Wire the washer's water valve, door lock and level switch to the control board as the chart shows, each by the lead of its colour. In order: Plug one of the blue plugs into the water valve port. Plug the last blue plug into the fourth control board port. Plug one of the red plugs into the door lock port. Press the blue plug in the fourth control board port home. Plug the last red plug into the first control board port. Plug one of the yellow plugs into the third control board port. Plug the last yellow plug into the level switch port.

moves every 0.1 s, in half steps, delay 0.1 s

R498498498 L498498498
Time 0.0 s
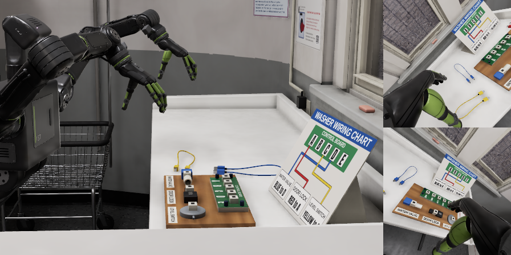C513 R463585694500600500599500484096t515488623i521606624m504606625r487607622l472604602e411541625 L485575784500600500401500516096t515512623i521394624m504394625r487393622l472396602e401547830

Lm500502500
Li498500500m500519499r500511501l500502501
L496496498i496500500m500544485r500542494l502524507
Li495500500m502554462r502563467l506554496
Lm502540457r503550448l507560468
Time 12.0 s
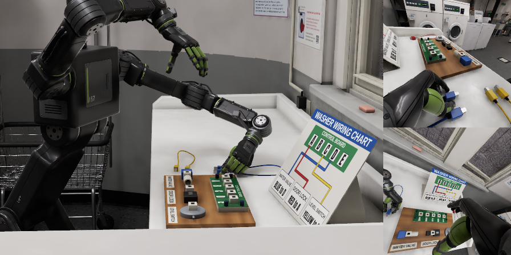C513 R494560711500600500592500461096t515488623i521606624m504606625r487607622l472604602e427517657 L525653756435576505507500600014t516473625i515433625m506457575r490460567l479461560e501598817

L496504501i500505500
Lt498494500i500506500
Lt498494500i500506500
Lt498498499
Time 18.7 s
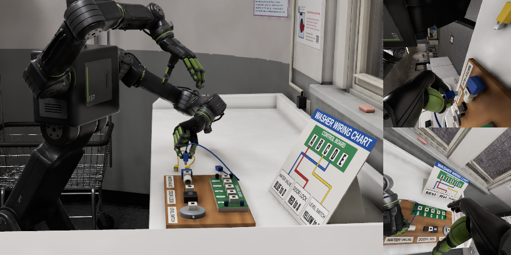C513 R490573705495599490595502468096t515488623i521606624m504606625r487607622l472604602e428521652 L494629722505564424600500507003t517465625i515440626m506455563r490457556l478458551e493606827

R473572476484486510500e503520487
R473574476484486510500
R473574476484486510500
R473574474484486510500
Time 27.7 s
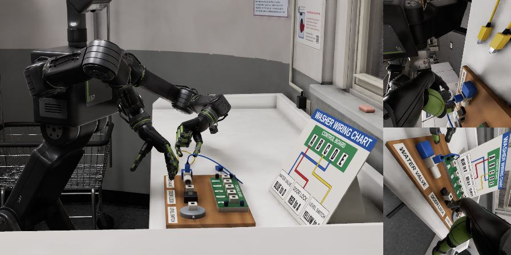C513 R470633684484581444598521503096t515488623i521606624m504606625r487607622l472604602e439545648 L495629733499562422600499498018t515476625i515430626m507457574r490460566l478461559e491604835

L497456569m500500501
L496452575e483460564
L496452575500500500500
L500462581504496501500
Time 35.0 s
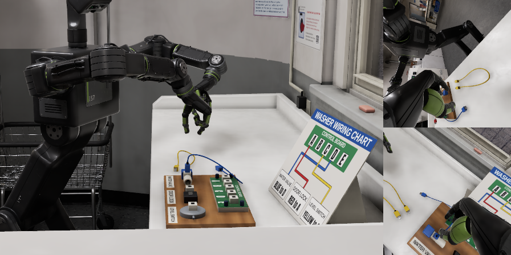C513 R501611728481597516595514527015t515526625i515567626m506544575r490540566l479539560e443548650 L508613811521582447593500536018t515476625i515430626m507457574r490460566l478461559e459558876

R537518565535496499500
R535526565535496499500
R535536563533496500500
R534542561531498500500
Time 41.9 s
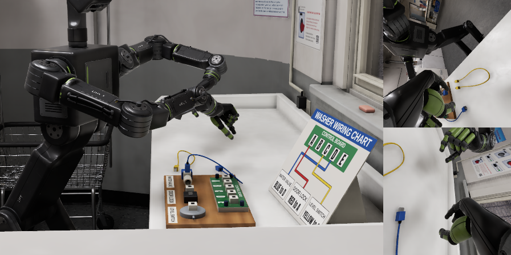C513 R532623763551586502532478592014t515526625i515568626m506544575r490540566l479539560e457591678 L508613811521582447593500536018t515476625i515430626m507457574r490460566l478461559e459558877

R479522499552544574500e500504502
R482514501548542566500e500504502
R484508502542538561500e498504500
R486502503539534556500e499504502
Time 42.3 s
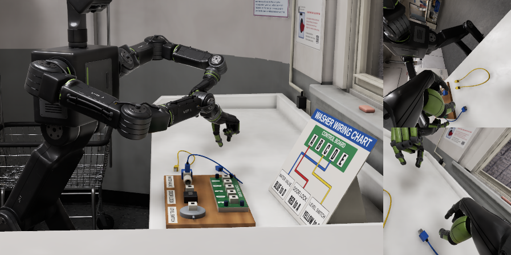C513 R527628765506596529571475566014t515526625i515568626m506544575r490540566l479539560e457592677 L508613811521582447593500536018t515476625i515430626m507457574r490460566l478461559e459558877

R490498502533530549500e499504502
R494496500527526541500
R496494499523522533500e500502502
R496494499519516526500
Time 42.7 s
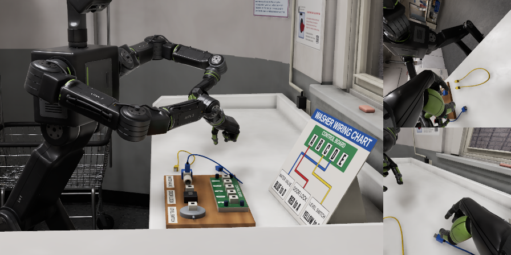C513 R525628766483584551589491544014t515526625i515568626m506544575r490540566l479539560e456594677 L508613811521582447593500536018t515476625i515430626m507457574r490460566l478461559e459558877

R498494499513512519500
R498496499507508513500
Re503494503
hold
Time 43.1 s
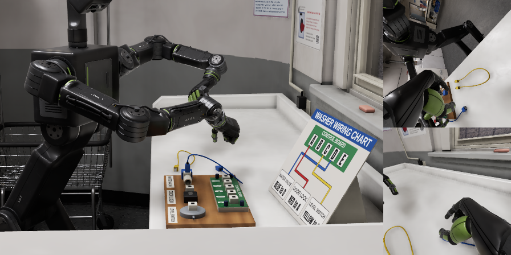C513 R524627766477577560593500536014t515526625i515568626m506544575r490540566l479539560e456594677 L508613811521582447593500536018t515476625i515430626m507457574r490460566l478461559e459558877

R498498499500500500500
hold
hold
R498504499
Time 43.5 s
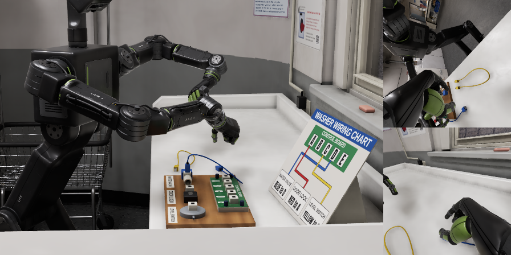C513 R524627766476577560593500536014t515526625i515568626m506544575r490540566l479539560e456593677 L508613811521582447593500536018t515476625i515430626m507457574r490460566l478461559e459558877

R498516499
R498530499
R496542501
R496548501
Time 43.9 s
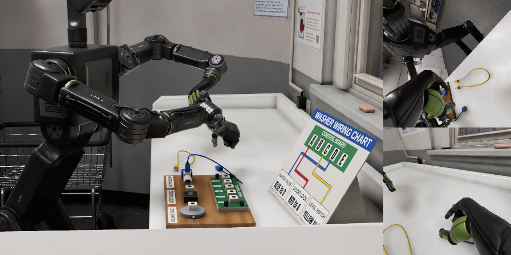C513 R524632766477577560593500536014t515526625i515568626m506544575r490540566l479539560e455595678 L508613811521582447593500536018t515476625i515430626m507457574r490460566l478461559e459558877

R496550499
R498550499
R496550501e498516515
R496542501
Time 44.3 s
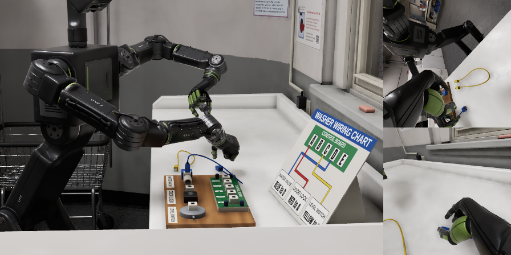C513 R524644767476577560593500537014t515526625i515568626m506544575r490540566l479539560e453601681 L508613811521582447593500536018t515476625i515430626m507457574r490460566l478461559e459558877

R500526498e504500507
R498510499
R498500499
hold
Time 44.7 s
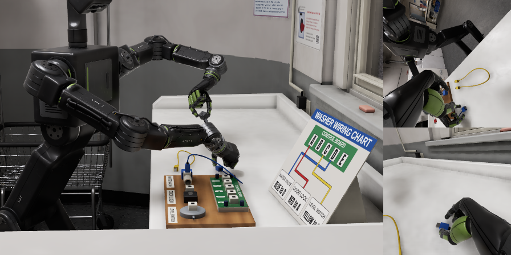C513 R524649767477577560593500536014t515526625i515568626m506544575r490540566l479539560e453602682 L508613811521582447593500536018t515476625i515430626m507457574r490460566l478461559e459558877

hold
R498500499
R498504499
R496508499
R496510499
R498512499
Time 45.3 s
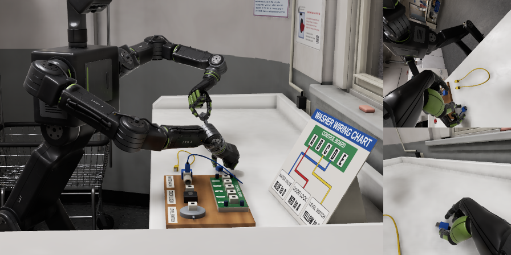C513 R524650767476577560593500537014t515526625i515568626m506544575r490540566l479539560e453603682 L508613811521582447593500536018t515476625i515430626m507457574r490460566l478461559e459558877

R498512499
R496510499
R498504499
R498500499
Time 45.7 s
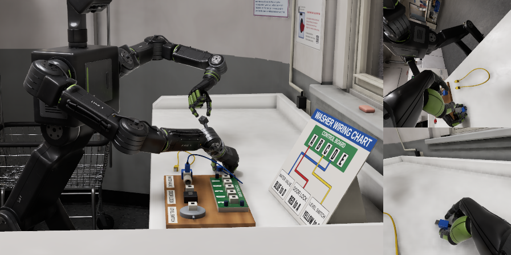C513 R524653767476577560593500536014t515526625i515568626m506544575r490540566l479539560e453605683 L508613811521582447593500536018t515476625i515430626m507457574r490460566l478461559e459558877

Rt499500500
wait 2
Rt499505500i500494500
hold
Rt499506500i500493500
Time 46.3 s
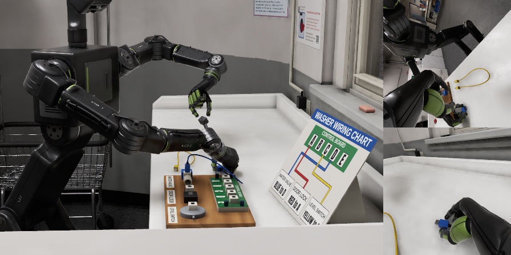C513 R524653767477577560593500536011t516528625i516565626m506544575r490540566l479539560e453605683 L508613811521582447593500536018t515476625i515430626m507457574r490460566l478461559e459558877

Rt499505500i500493500
Rt499505500i500493500
Rt500508498i501491497m500500499r500500499
Rt502523491i504477490m500500497r500500497l500500498
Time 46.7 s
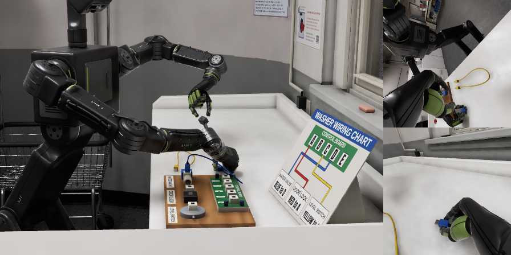C513 R524653767477577560593500536006t516531625i515560627m506544574r490540566l479539560e453605683 L508613811521582447593500536018t515476625i515430626m507457574r490460566l478461559e459558877

R498494499t504536483i507466481
R498482499t504539480i508464479m500500497r500500497l500500497
R498470499t503531486i506470485m500500497r500500497
R496468499t501523491i504478490m500500497r500500497l501501498
